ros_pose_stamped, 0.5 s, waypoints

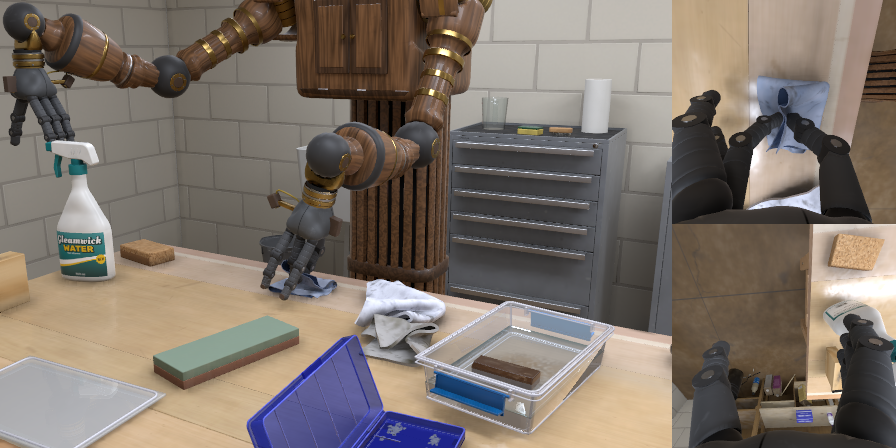R 661 -452 256, 0 0 -100, 0 100 0, 126, tips 0 -75 145, 23 74 147, 0 74 147, -23 74 147. L 569 131 35, -3 -28 -96, -100 1 3, 0, tips 0 11 146, 23 -77 145, 0 -6 148, -23 -84 143. Camera 1570 800 436, -83 -49 -25, -51 86 -1
right_pose: {position: {x: 0.6610, y: -0.4524, z: 0.2556}, orientation: {x: 0.000, y: -1.000, z: 0.000, w: 0.000}}
right_gripper: {position: 0.1261}
right_thumb: {thumb_x: 0.0000, thumb_y: -0.0753, thumb_z: 0.1451}
right_index: {index_x: 0.0230, index_y: 0.0736, index_z: 0.1467}
right_middle: {middle_x: 0.0000, middle_y: 0.0736, middle_z: 0.1467}
right_ring: {ring_x: -0.0230, ring_y: 0.0736, ring_z: 0.1467}
left_pose: {position: {x: 0.5691, y: 0.1308, z: 0.0352}, orientation: {x: 0.697, y: -0.702, z: 0.090, w: 0.109}}
left_gripper: {position: 0.0000}
left_thumb: {thumb_x: 0.0000, thumb_y: 0.0112, thumb_z: 0.1461}
left_index: {index_x: 0.0230, index_y: -0.0773, index_z: 0.1451}
left_middle: {middle_x: 0.0000, middle_y: -0.0055, middle_z: 0.1481}
left_ring: {ring_x: -0.0230, ring_y: -0.0841, ring_z: 0.1430}

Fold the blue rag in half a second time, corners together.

right_pose: {position: {x: 0.6611, y: -0.4524, z: 0.2555}, orientation: {x: -0.001, y: -1.000, z: 0.000, w: 0.000}}
left_pose: {position: {x: 0.5730, y: 0.1303, z: 0.0331}, orientation: {x: 0.696, y: -0.703, z: 0.062, w: 0.131}}
left_thumb: {thumb_x: 0.0000, thumb_y: -0.0010, thumb_z: 0.1405}
left_middle: {middle_x: 0.0000, middle_y: 0.0127, middle_z: 0.1398}
left_ring: {ring_x: -0.0230, ring_y: -0.0886, ring_z: 0.1400}
